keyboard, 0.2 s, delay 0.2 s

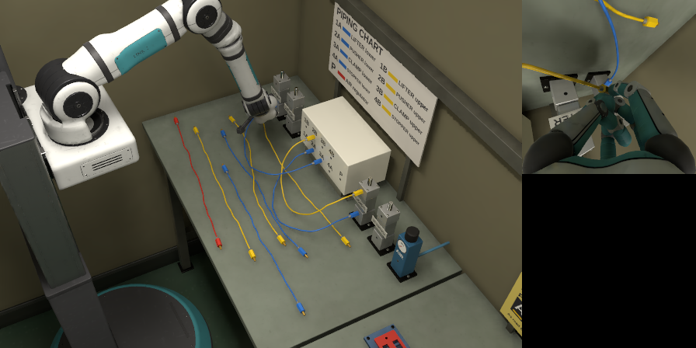R 6 1305 1521, 9 71 69, 9 -70 71, 24, tips 0 32 90, 10 -2 145, -3 -11 124, 8 -14 107, -10 -1 145. Base. Camera 1398, 0 73 68, 100 0 0

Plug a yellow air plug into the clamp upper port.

> a5 r12 w4 k1 e8 j1 z7
